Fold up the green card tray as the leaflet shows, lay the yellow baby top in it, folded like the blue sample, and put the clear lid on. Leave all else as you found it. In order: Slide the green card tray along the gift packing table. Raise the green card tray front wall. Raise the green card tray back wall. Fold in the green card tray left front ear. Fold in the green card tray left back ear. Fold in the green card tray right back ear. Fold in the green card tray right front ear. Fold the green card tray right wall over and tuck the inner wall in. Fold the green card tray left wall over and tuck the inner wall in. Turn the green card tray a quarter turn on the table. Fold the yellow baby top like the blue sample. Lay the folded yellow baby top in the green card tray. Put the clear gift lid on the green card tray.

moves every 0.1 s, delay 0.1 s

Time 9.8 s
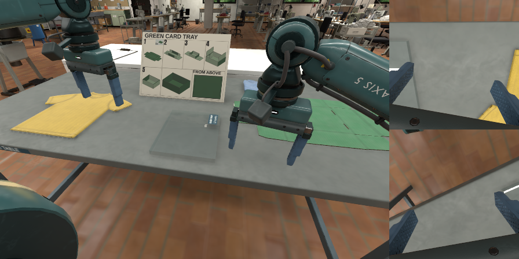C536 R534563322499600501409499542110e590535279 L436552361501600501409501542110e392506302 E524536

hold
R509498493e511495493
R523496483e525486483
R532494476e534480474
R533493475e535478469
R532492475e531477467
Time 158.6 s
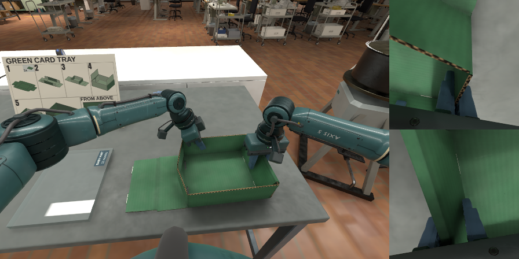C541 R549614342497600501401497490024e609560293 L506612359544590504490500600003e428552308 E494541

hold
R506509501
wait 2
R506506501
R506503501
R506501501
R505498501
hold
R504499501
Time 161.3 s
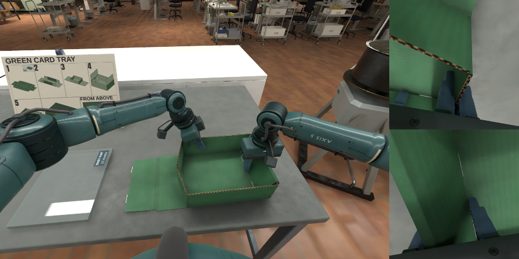C541 R547618341499600501400499491040e607562294 L506612359544590504490501600003e428552308 E494541

hold
hold
R501500499
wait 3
R501500500500500500460
R502500500
R503500501
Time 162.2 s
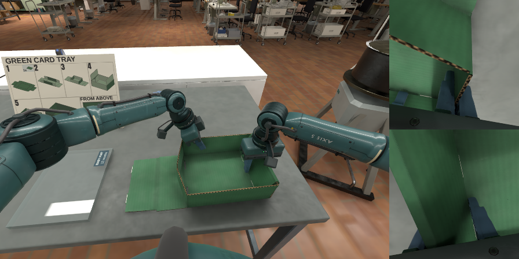C541 R548618341499600501400499491032e607561294 L506612359544590504490501600003e428552308 E494541

R504500501
R504500501
R503500500
R501501500
R501501501
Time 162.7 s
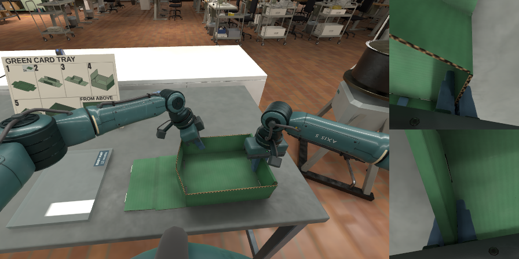C541 R550617341499600500400499491009e609561293 L506612359544590504491500600003e427552308 E494541

hold
R501501501
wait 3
R501502500500500500505
R501504500
R501505501
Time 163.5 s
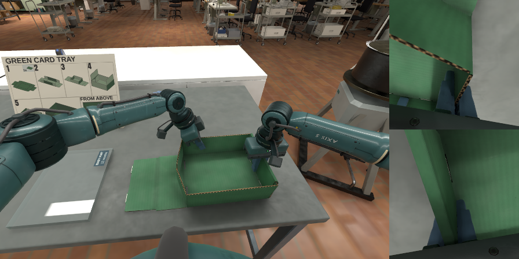C541 R550618341499600500400499490009e609561293 L506612359544590504490500600003e428552308 E494541

R501507501
R501508501
R501509501
R501510500500501499505
R501510500
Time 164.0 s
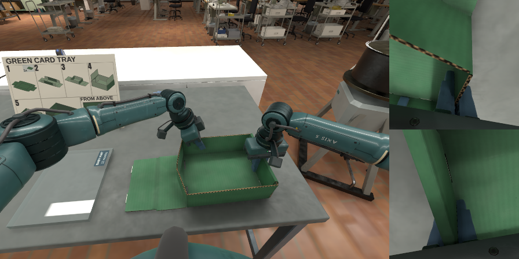C541 R550618342499600501401499490009e609561293 L506612359544590504490500600003e428552308 E494541

R501510499
hold
hold
hold
hold
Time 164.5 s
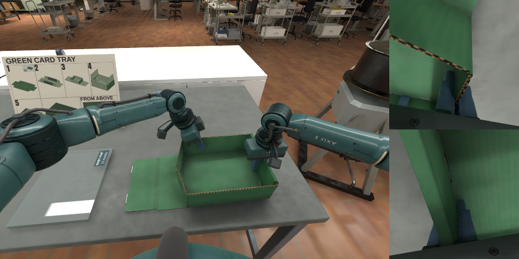C541 R550619342499600502400499490009e609561293 L506612359544590504490500600003e428552308 E494541

hold
R500503499499500500517
R499500499
R498496500 L500501500
R499494501
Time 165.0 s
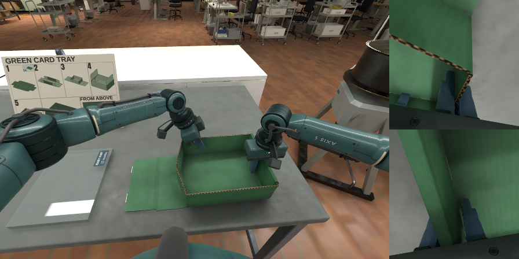C541 R550619341499600501400499490026e608561293 L506612359544590504491500600003e427552308 E494541

R500490500
R500484500
R501476500
R500469500
R500467500
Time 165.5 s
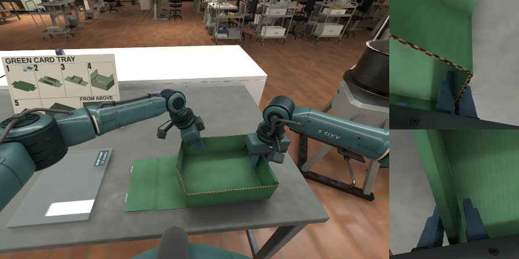C541 R550610341499600501400499490026e609558293 L506612359544590504491500600003e427552308 E494541

R500468500
R500473501
R500481500
R500490500
hold
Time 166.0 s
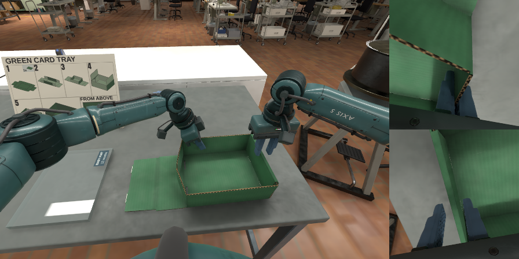C541 R550597341499600501400499490026e609554295 L506612359544590504491500600003e427552308 E494541

hold
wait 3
R499501501
hold
hold
hold
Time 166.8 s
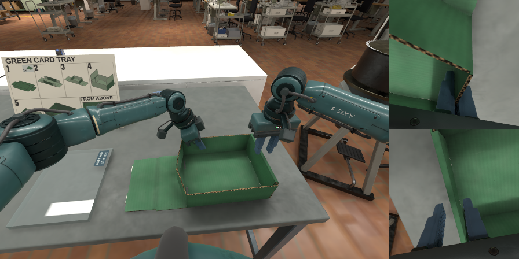C541 R550596342499600501400499490026e609554295 L506612359544590504491500600003e427552308 E494541

R499501500500500500474
R498502499
R497503499
R497503500
R498503500
R499504500
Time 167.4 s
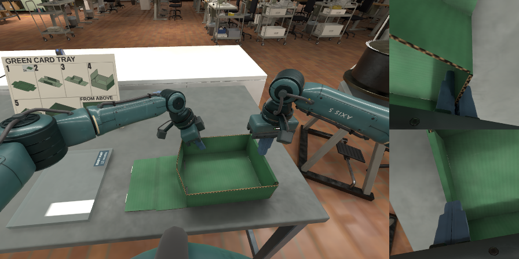C541 R549597341499600501400499490000e608554295 L506612359544590504491500600003e427552308 E494541

R500505500
R500505500
R501505500
R500505500
R501506500
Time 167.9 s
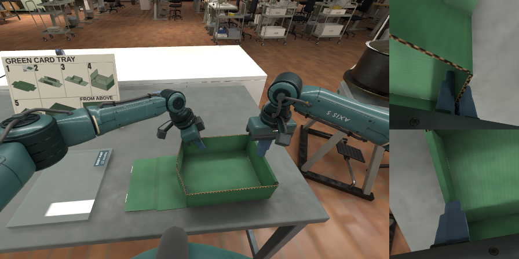C541 R548599341499600501400499490000e608555295 L506612359544590504491500600003e427552308 E494541

R501508501
R501509501
R501510501
hold
hold
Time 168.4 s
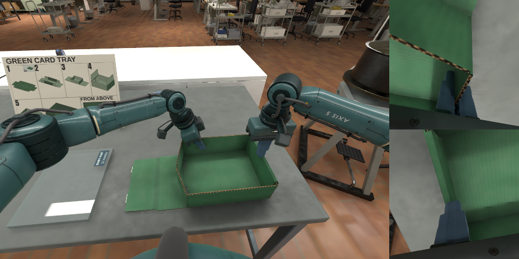C541 R548599342499600501400499490000e608555296 L506612359544590504490500600003e428552308 E494541

hold
R501506501 L500501501500500500528
R501500501
R501493501
R500486501500502500500 L500497500
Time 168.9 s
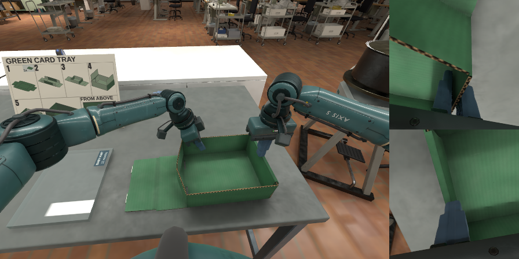C541 R549599341499600501400499490000e608555295 L506613359544590504490500600012e428552308 E494541

R498486503500508500500 L494483499500500500500
R497491505500514500500 L487469499
R497496507500517500500 L484463499
R497497507500518500500 L485464498e483478498
R496498508500518500500 L485472496498496500500e482482496
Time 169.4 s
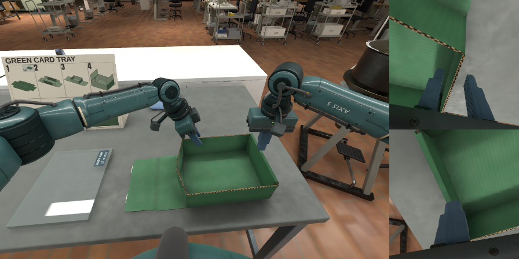C541 R548593344499600501401499512000e606553298 L500600359544590504490500600031e420545307 E494541

R496498508500518500500 L484482494495492499500
R496498508500518500500 L483490493494489498500
R497498507501517500500 L484494492494488498500
R498498505501514500500 L485496492494487499500
R499499504500511500500 L484496491493487499500
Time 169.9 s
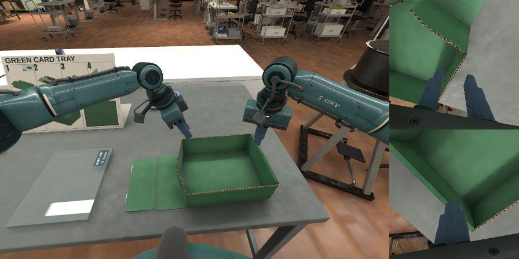C541 R546592348500600501409499541000e603553300 L493592356545589504475508597031e412542305 E494541

L483496491493487498500
L482496492494487498500
L482496492494487498500
R500500500 L484496493494488499500
L491498496496493499500
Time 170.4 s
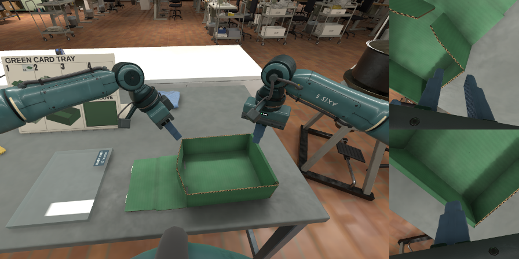C541 R546592349500600501413499549000e603554301 L483589351547588505451521585031e400541299 E494541

L497500498
hold
hold
R499500502500504500532 L496501498498497500470e498496499
R497501504500508500500 L492503495496493499500
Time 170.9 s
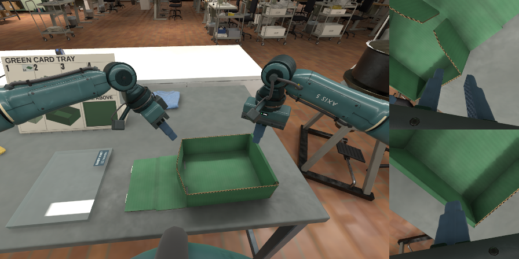C541 R546592349500600501413499549000e603554301 L481589350547588505448523582031e400541299 E494541

R495501507500512500500 L487503493495490499500
R494501509500515500500 L484505490494488498500
R495500511500517500500 L483505489493487498500
R495500511500517500500 L482505489492487498500
R496500511501517500500 L482505490493487498500
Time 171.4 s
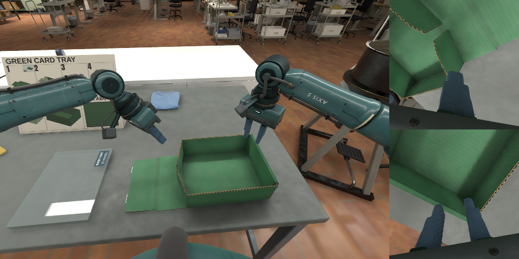C541 R544593353500600501427500568032e599554303 L474592346548587505434532568000e393542294 E494541

R495501510501517500500 L482505490493486498500
R495500510500516500500 L482506489493486498500
R494500510500517500500 L482506489492487498500
R494501510500517500500 L482507489492487498500
R495501510500517500500 L482507489493487498500e486499484
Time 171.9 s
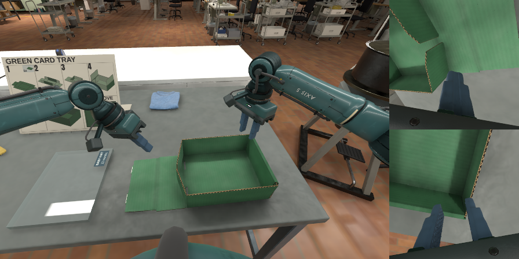C541 R542593358500600501452499588032e594555307 L465594340550586506421542544000e384543286 E494541

R495500510500517500500 L481510488493486498500e486499483
R494501510501517500500 L479513488492486498500
R494502510501517499500 L478519489492487498500
R495505509500515500500 L478523489492487498500
R497517506500509500500 L477524489492487498500
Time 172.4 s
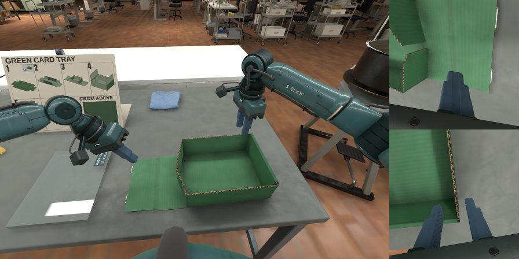C541 R539593364501600501485499599032e588555310 L453602334552585507415550514000e375545275 E494541

R499529502500504500500 L478524488493488498500
R500535500 L481520490494490498500
R501535499 L486514493496493498500
R501529499 L493507497498496499500
R500522500
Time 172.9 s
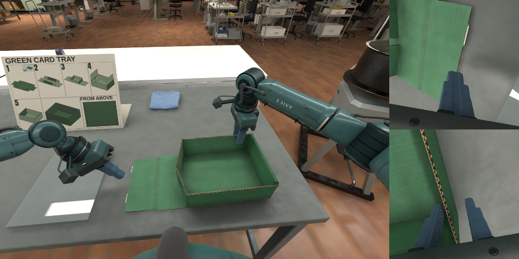C541 R539609364501600500491500600032e588562308 L443612329553584507416554492000e371548267 E494541

R499511500
R500504500
hold
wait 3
R500499499
hold
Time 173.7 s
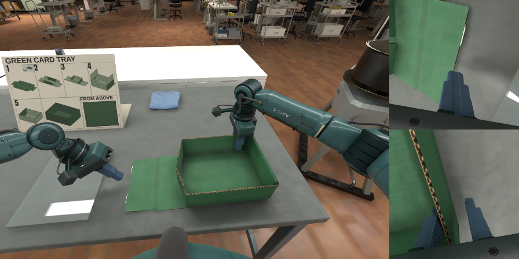C541 R539613364501600501491499600032e587563308 L443612329553584507416554492000e371548267 E494541

hold
hold
R500491500
R500480500
R499467500
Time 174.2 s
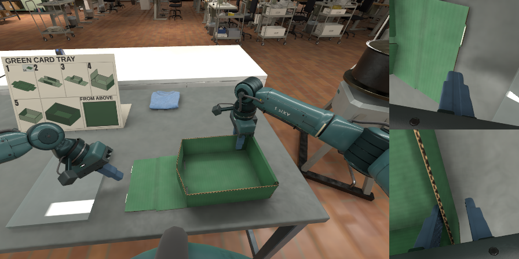C541 R539611364501600501491499600032e588562308 L443612329553584507416554492000e371547267 E494541

R499460498
R501464490
R503475480
R505487469e522491490
R505496460e527493485
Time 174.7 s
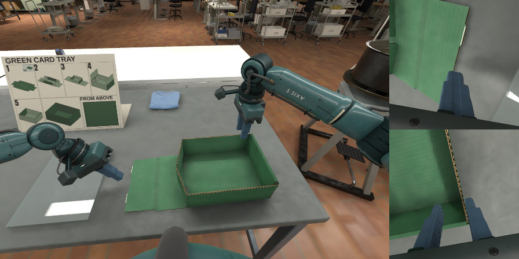C541 R539594358501600501491499600032e591556308 L443612329553584507416554492000e371548267 E494541

R506499455
R506500454
R506500455
R507501454
R507501453
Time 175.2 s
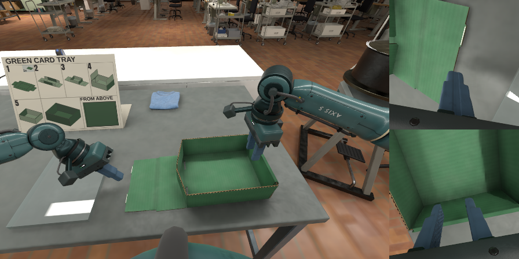C541 R543593332501600501491499600032e606555297 L443612329553584507416554492000e371548267 E494541

R506501455
R505509463
R503520474
R501533487
R500540497
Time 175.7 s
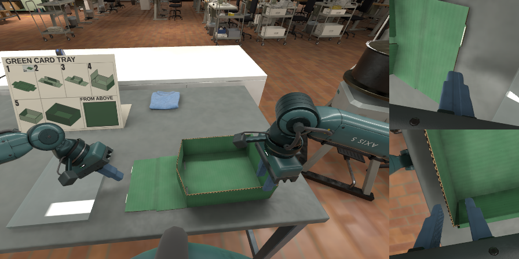C541 R545599315501600501491499600032e613556290 L443612329553584507416554492000e371548267 E494541

R500536500
R499526500
R499514500
hold
hold
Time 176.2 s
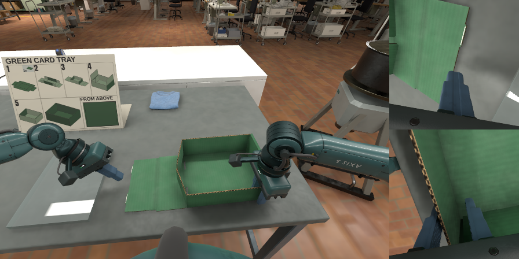C541 R544613315501600501491500600032e613562287 L443612329553584507416554492000e371548267 E494541

hold
R500500500500500500468
R500500501
hold
hold
hold
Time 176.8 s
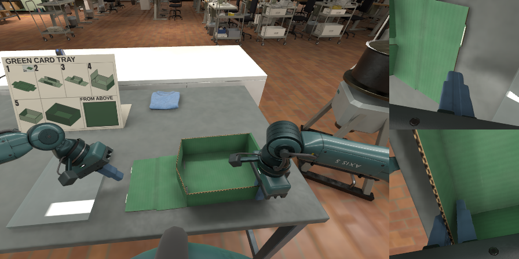C541 R544613315501600501491499600005e613562287 L443612329553584507416554492000e371548267 E494541

hold
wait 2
R500499500500500501500 L500501500
R501498500500500503500 L500503500
R501498501500500505500 L500503499
R501498501500500506500 L500503499
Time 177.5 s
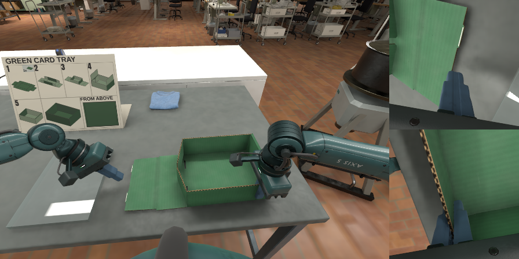C541 R545613315499600501491499600002e614561287 L443613329553584507416554492000e371548267 E494541

R502498500499500506500
R502498500499500506500 L500503500
R501499500499500505500 L500503500
R500499500500500504500 L500504500
hold
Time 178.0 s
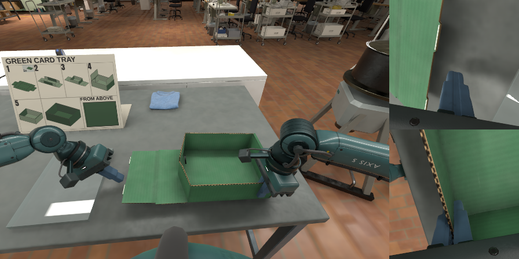C541 R545612316489599500491499600002e618559281 L443614329553584507416554492000e371549267 E494541

hold
hold
L506498500
L512496501
L516494502
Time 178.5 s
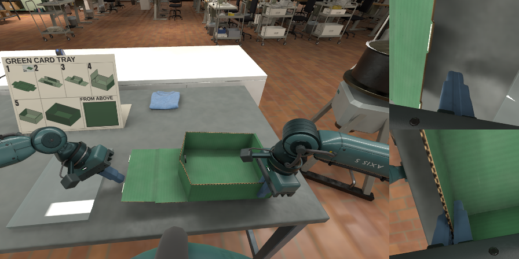C541 R545612316488599500491499600002e618559281 L445614329553584507416554492000e372549269 E494541

L515493502
R500500500500500500500 L512493502500500501500
R499501500500500498500 L507493501500500502500
R498501500500500497500 L506491500
R497501500500500496500 L507488500e502492505
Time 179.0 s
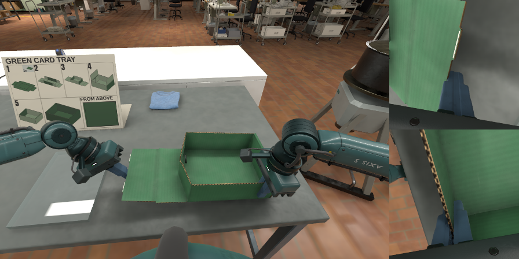C541 R545612316491600500491499600002e617560283 L450611330552585507415552492000e374547272 E494541

R497502500500500496500 L510484500499500501500
R497502500500500495500 L512482500
R498502500500500495500 L515479500500500501500
R499503499499500496500 L517477501
R501504498499500496500 L520475502
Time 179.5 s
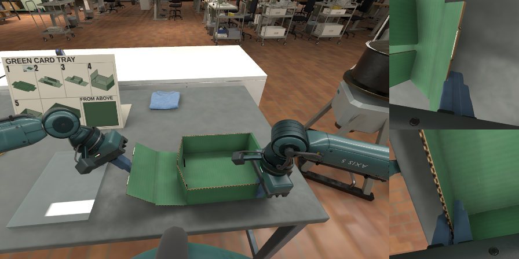C541 R544613316498600502490497599002e614561286 L456601330550586507414550491000e376543276 E494541

R502504498498501496500 L521475503
R501503498 L523477502
L524481502
L525484503
L524487504e513492516
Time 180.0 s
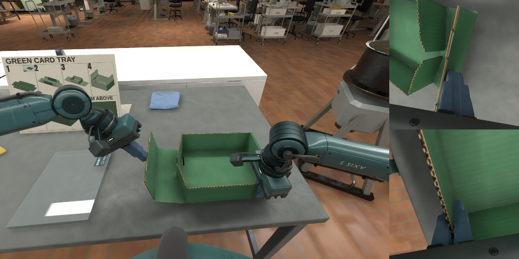C541 R544613316499600504491496599002e614561286 L467591331550586507414550491000e380540282 E494541

L515492502e509493509
L505498501
hold
hold
L493503500500500498500
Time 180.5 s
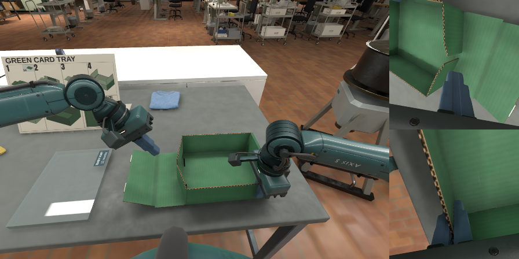C541 R544613316502600502491498600002e612562288 L474587332550586507414551491000e384537286 E494541

L486506499500500497500
L477509498500500495500
L471511497501500494500
L469512497501500493500
L469512496501500493500
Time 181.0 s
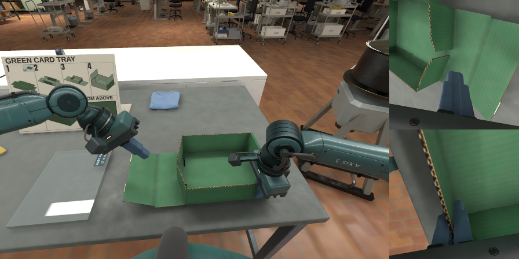C541 R544613316502600502491498600002e612562288 L464590331556583508418556492000e377541279 E494541

L469513497501500493500
L469514497501500493500
R500502499500500501500 L473517497500501494500
L477521497500500494500
R500501498501500501500 L483527498500500495500e497506491
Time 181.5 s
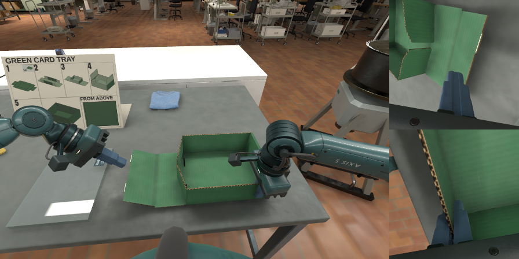C541 R544613316502600502491498600002e613562288 L448597329566575509426567493000e370547265 E494541

R501501498502500501500 L489529499501500496500e499507495
R501501499503500501500 L501526500
L513523501
R500502500502500501500 L525514503
R500503500502500501500 L530506504
